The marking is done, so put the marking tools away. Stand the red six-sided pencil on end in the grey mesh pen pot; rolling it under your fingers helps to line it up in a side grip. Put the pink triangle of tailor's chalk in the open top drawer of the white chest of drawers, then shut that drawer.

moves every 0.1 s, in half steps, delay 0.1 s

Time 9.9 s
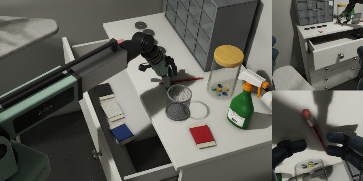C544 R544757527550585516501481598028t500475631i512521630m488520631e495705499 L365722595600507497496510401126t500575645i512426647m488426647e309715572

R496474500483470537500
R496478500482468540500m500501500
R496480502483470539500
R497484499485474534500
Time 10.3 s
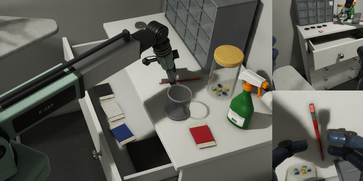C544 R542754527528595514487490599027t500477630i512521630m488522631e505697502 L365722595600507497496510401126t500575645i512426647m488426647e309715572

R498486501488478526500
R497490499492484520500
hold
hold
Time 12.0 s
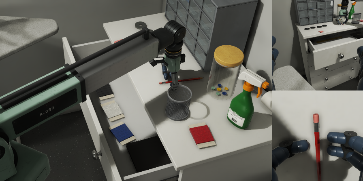C544 R541762527504600503478498598026t500478629i512521630m488521631e520701509 L365722595600507497496510401126t500575645i512426647m488426647e309715572

hold
R500502500
R500498500i500499501
hold
Rt500504501i500495501m500495500
Rt500505500i500495500
Ri500495500m500495500
Rt500503500i500495500m500495500
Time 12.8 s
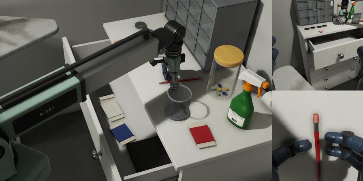C544 R541762527504600503478498598018t500482630i512517631m488517631e520701509 L365722595600507497496510401126t500575645i512426647m488426647e309715572

Rt500503500i500495500m500495500
Ri500495500m500495500
Rt500503500i500495500m500495500
Rt500504500i500495500m500495500
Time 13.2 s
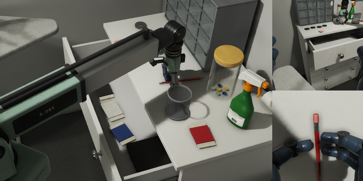C544 R541762527504600503478498598010t500485630i512512631m488512631e520701509 L365722595600507497496510401126t500575645i512426647m488426647e309715572

Rt500504500i500495500m500495500
Rt500504500i500495500m500495500
R500498500t500500499i500499500m500499500
Rt500502498i500498498m500498498
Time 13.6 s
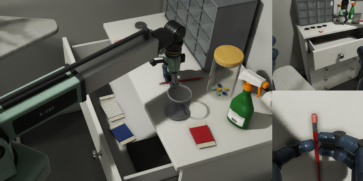C544 R541762527504600503478498598003t500488630i512508631m488507631e520701509 L365722595600507497496510401126t500575645i512426647m488426647e309715572

hold
Rt500504498i500497498m500497498
hold
hold
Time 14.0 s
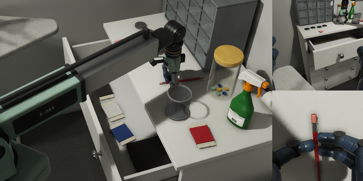C544 R541762527504600503478498598002t500488629i512507630m488507630e520701509 L365722595600507497496510401126t500575645i512426647m488426647e309715572

hold
hold
R499496498
hold
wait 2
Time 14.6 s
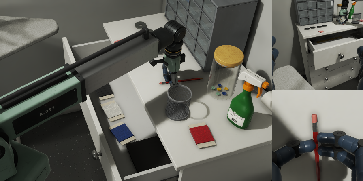C544 R541761527504600503478498598002t500488629i512507630m488507630e519700509 L365722595600507497496510401126t500575645i512426647m488426647e309715572

R500496500
R500492500
R500486500
R500480500
R500474500
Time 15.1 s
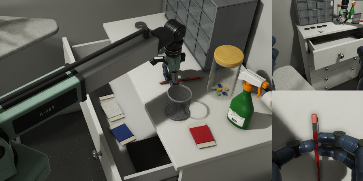C544 R541760527504600503478498598002t500488629i512507630m488507630e519700509 L365722595600507497496510401126t500575645i512426647m488426647e309715572

R500468500
R500464500
R500462500
R499472498
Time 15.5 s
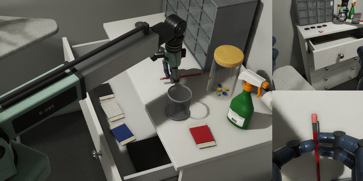C544 R541755527504600504478497598002t500488629i512507630m488507630e519696509 L365722595600507497496510401126t500575645i512426647m488426647e309715572

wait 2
R500498500
hold
R498496501500502500500
R489486496504506503500
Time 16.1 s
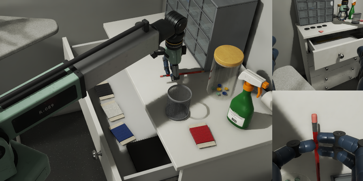C544 R541752527504600503478498598002t500488629i512507630m488507630e519693509 L365722595600507497496510401126t500575645i512426647m488426647e309715572

R477472493504510505500
R461452488511516508500
R449436482514524511500
R445420478519532515500
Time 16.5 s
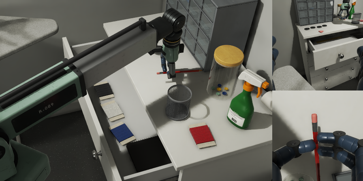C544 R537747526502600507485493599002t500488629i512507630m488507630e517690507 L365722595600507497496510401126t500575645i512426647m488426647e309715572

R445412473520538519500
R457410472524542522500
R473412468526546525500
R496420464527550529500
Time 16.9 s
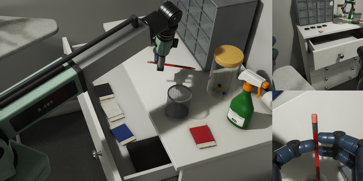C544 R528733522494598520509480598002t500488629i512507630m488507630e512679496 L365722595600507497496510401126t500575645i512426647m488426647e309715572

R511428463529550533500
R522436463530550534500
R525442464528550535500
R527444465529550537500
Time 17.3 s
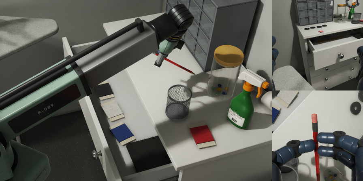C544 R529720516485591540542470585002t500488629i512507630m488507630e517671482 L365722595600507497496510401126t500575645i512426647m488426647e309715572

R527448465529550537500
R526452463530548539500
R526456463530546539500
R526458463531546541500
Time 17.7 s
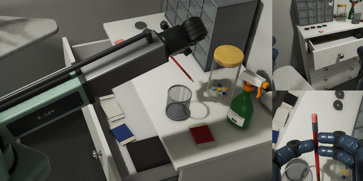C544 R535710510480576562575471560002t500488629i512507630m488507630e524670463 L365722595600507497496510401126t500575645i512426647m488426647e309715572

R526462463532544542500
R526466463532542542500
R525470464532540542500t500504498i500496499m500497499
R524474468528536540500
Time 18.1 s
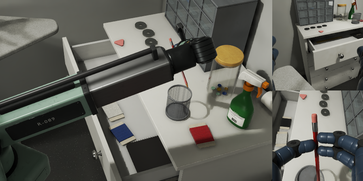C544 R539704505481561577591482537002t500488629i512507630m488507630e527672452 L365722595600507497496510401126t500575645i512426647m488426647e309715572

R520480472526530534500t500505497i500495498m500496498
R516486479519522526500t500506496i500495497m500495497
R510490484516516519500t500507496m500494497
R506496490510510511500i500494497
